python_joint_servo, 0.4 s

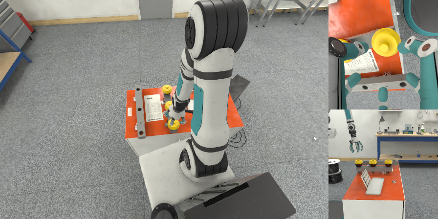R joints 10 23 146 2 1 -110, 384 -56 267, 16 -3 -99, -13 99 -5, 84, tips 0 -50 146, 47 -15 146, 29 40 147, -29 40 146, -47 -15 146. Torso joints 870. Base. Camera 6 163 1062, 49 -18 -85, -35 -94 0
arm.servo_j([0.173, 0.407, 2.554, 0.039, 0.015, -1.920])
arm.gripper.move(0.084)
arm.move_thumb(0.000, -0.050, 0.146)
arm.move_index(0.047, -0.015, 0.146)
arm.move_middle(0.029, 0.040, 0.147)
arm.move_ring(-0.029, 0.040, 0.146)
arm.move_little(-0.047, -0.015, 0.146)
torso.move(0.870)
base.move(0.000, 0.000, 0.000)

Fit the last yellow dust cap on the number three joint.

finish()
